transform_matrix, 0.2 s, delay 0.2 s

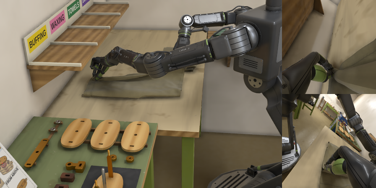R 440 47 71, -7 12 -99, -53 84 14, 0, tips 15 39 126, 16 53 126, 7 45 63, -10 43 56, -22 41 51. L 739 373 33, 35 38 -86, -92 30 -24, 0, tips 15 -36 126, 24 -50 126, 7 -50 127, -10 -43 56, -22 -42 51. Base. Camera -748 1417 855, 66 -59 -46, -68 -73 -4
right matrix: -0.847 -0.527 -0.071 0.440 -0.532 0.839 0.118 0.047 -0.003 0.137 -0.991 0.071; gripper: 0.000; thumb: 0.015 0.039 0.126; index: 0.016 0.053 0.126; middle: 0.007 0.045 0.063; ring: -0.010 0.043 0.056; little: -0.022 0.041 0.051
left matrix: -0.165 -0.923 0.348 0.739 -0.876 0.299 0.377 0.373 -0.452 -0.243 -0.858 0.033; gripper: 0.000; thumb: 0.015 -0.036 0.126; index: 0.024 -0.050 0.126; middle: 0.007 -0.050 0.127; ring: -0.010 -0.043 0.056; little: -0.022 -0.042 0.051
base: 0.000 0.000 0.000

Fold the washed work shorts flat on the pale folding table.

right matrix: -0.847 -0.521 -0.107 0.449 -0.532 0.829 0.175 0.032 -0.003 0.205 -0.979 0.078; thumb: 0.016 0.054 0.121; index: 0.018 0.040 0.121; middle: 0.007 0.045 0.062; ring: -0.010 0.044 0.056; little: -0.021 0.041 0.051
left matrix: -0.166 -0.923 0.349 0.739 -0.876 0.300 0.377 0.373 -0.452 -0.243 -0.858 0.033; thumb: 0.016 -0.052 0.120; index: 0.022 -0.044 0.123; middle: 0.006 -0.041 0.123
